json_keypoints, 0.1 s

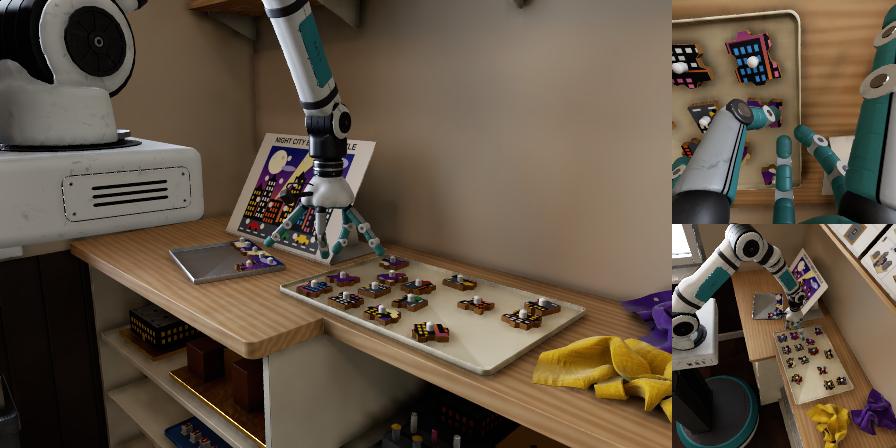R 556 189 70, 0 0 -100, 80 60 0, 24, tips 0 -20 147, 113 -36 129, 12 16 147, -12 16 147, -112 -37 129. Base. Camera -81 -649 371, 60 77 -23, 79 -62 0
{"arm": {"points": [556.6, 188.5, 189.6, 538.6, 175.7, 69.6, 573.7, 202.1, 69.6], "thumb": [0.0, -20.2, 146.7], "index": [112.9, -36.3, 129.2], "middle": [11.6, 16.0, 146.8], "ring": [-11.7, 16.0, 146.7], "little": [-112.3, -36.6, 129.2]}, "base": [0.0, 0.0, 0.000]}

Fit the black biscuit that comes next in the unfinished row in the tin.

{"arm": {"points": [570.1, 166.1, 179.5, 552.7, 152.8, 59.5, 587.6, 179.1, 59.5], "thumb": [0.0, -19.8, 146.5], "index": [112.4, -36.1, 129.7], "middle": [11.5, 16.1, 146.9], "ring": [-11.4, 15.9, 146.0], "little": [-112.1, -36.4, 129.7]}, "base": [-0.1, 0.2, 0.000]}
